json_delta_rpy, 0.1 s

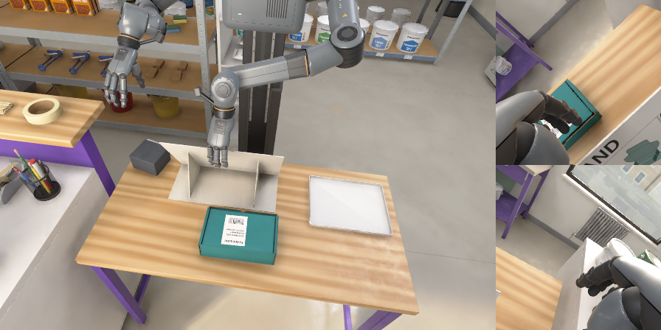R 431 -379 1201, 5 -1 -100, 98 -21 5, 96, tips 17 -13 122, 29 105 124, 6 107 125, -18 107 121. L 503 -83 1076, -37 4 -93, -92 9 37, 93, tips 17 9 123, 28 -100 125, 6 -103 125, -17 -101 122. Base. Camera 1190 79 1752, -68 -7 -73, -13 99 3

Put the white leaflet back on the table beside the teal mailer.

{"left": {"position": {"x": 4.4, "y": 0.8, "z": 12.1}, "grip": 1.00, "index": {"index_x": -0.2, "index_y": -1.5, "index_z": -0.6}}}
